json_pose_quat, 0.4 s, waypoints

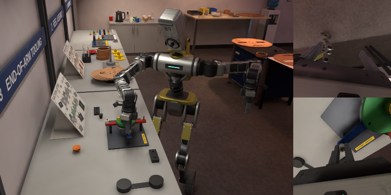R 582 -112 114, 0 -1 -100, -100 -3 0, 16. L 199 470 187, 0 0 -100, 99 15 0, 110. Base. Camera 1658 371 877, -85 -30 -43, -35 94 2
{"right": {"position": [0.582, -0.112, 0.114], "rotation": [0.003, 0.719, -0.695, 0.002], "gripper": 0.016}, "left": {"position": [0.199, 0.470, 0.187], "rotation": [0.001, 0.654, 0.757, 0.001], "gripper": 0.110}, "base": [0.000, 0.000, 0.000]}

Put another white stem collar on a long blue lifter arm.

{"right": {"position": [0.582, -0.112, 0.103], "rotation": [-0.003, 0.720, -0.694, -0.001], "gripper": 0.000}, "left": {"position": [0.200, 0.469, 0.187], "rotation": [0.001, 0.656, 0.755, 0.002]}, "base": [-0.001, 0.000, 0.000]}
